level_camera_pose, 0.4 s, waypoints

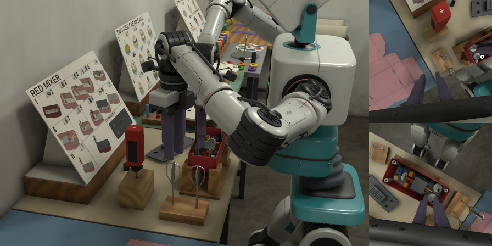R 52 580 1152, -1 100 0, 12 0 -99, 17. L -19 502 945, 0 100 0, 55 0 83, 30. Base. Camera 1549, 1 41 91, 100 -1 0
R513645538499600500512500401017 L495625486500600500555500583030 B500500500

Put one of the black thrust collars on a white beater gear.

R513643558495600500512500401017
